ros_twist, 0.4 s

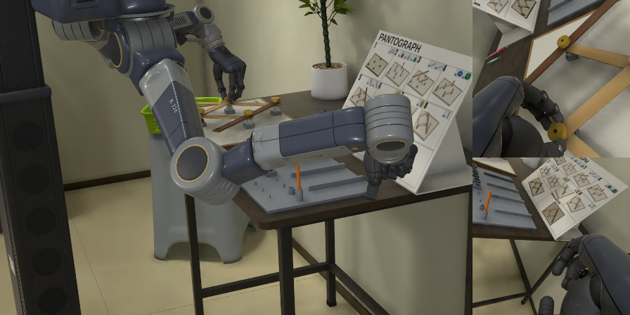R 359 -522 134, 6 30 -95, 70 67 26, 16, tips 18 25 107, 17 69 107, 6 43 74, -10 40 66, -22 39 60. L 538 427 65, 0 -1 -100, -35 94 -1, 16, tips 15 -30 124, 25 -60 126, 6 -61 125, -10 -43 56, -22 -42 51. Base. Camera -366 -1539 629, 40 86 -33, 90 -44 -6

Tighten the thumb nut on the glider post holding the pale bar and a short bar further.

right_twist: {linear: {x: 0.000, y: 0.000, z: 0.000}, angular: {x: 0.00, y: 0.00, z: 0.00}}
right_gripper: {position: 0.016}
right_thumb: {thumb_x: 0.000, thumb_y: 0.000, thumb_z: 0.000}
right_index: {index_x: 0.000, index_y: 0.000, index_z: 0.000}
right_middle: {middle_x: 0.000, middle_y: 0.000, middle_z: 0.000}
right_ring: {ring_x: 0.000, ring_y: 0.000, ring_z: 0.000}
right_little: {little_x: 0.000, little_y: 0.000, little_z: 0.000}
left_twist: {linear: {x: 0.001, y: 0.000, z: 0.002}, angular: {x: 0.02, y: -0.01, z: -0.06}}
left_gripper: {position: 0.001}
left_thumb: {thumb_x: -0.002, thumb_y: 0.019, thumb_z: 0.010}
left_index: {index_x: 0.002, index_y: -0.009, index_z: 0.003}
left_middle: {middle_x: 0.001, middle_y: -0.009, middle_z: 0.004}
left_ring: {ring_x: 0.000, ring_y: 0.000, ring_z: 0.000}
left_little: {little_x: 0.000, little_y: 0.000, little_z: 0.000}
cmd_vel: {linear: {x: 0.000, y: 0.000}, angular: {z: 0.000}}
